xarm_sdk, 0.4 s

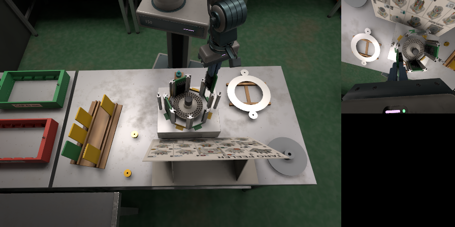R 469 292 280, 1 0 -100, 64 -76 0, 5. Base. Camera 917 293 848, -40 -15 -90, -30 95 -3
arm.set_servo_cartesian([469.0, 291.7, 279.9, 180.0, -0.4, 40.1])
arm.set_gripper_position(37)
base.move(0.0, 0.0, 0.0)

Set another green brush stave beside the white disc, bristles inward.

arm.set_servo_cartesian([469.3, 291.0, 270.8, 180.0, -0.4, 40.1])
arm.set_gripper_position(0)
